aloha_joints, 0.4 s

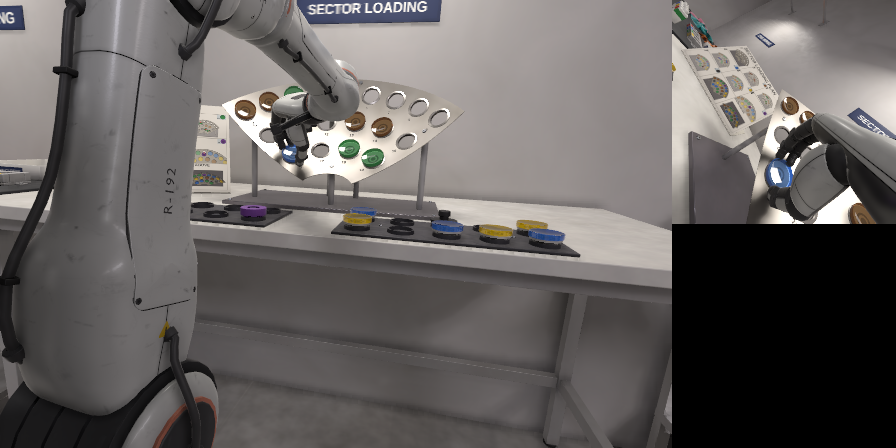R joints 6 4 97 72 46 -126, 753 100 991, 68 18 -71, 45 66 60, 46, tips 21 32 176, 34 99 178, 8 99 177, -14 60 79, -31 59 72. Torso joints 203. Base. Camera -144 -202 1007, 96 20 -21, 21 -98 5
[0.106, 0.069, 1.687, 1.260, 0.795, -2.205, 0.33, 0.021, 0.032, 0.176, 0.034, 0.099, 0.178, 0.008, 0.099, 0.177, -0.014, 0.060, 0.079, -0.031, 0.059, 0.072, 0.203, 0.000, 0.000, 0.000]

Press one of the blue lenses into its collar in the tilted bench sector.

[0.106, 0.067, 1.691, 1.261, 0.794, -2.205, 0.41, 0.021, 0.026, 0.177, 0.034, 0.105, 0.178, 0.008, 0.106, 0.178, -0.014, 0.061, 0.079, -0.030, 0.059, 0.072, 0.203, 0.000, 0.000, 0.000]
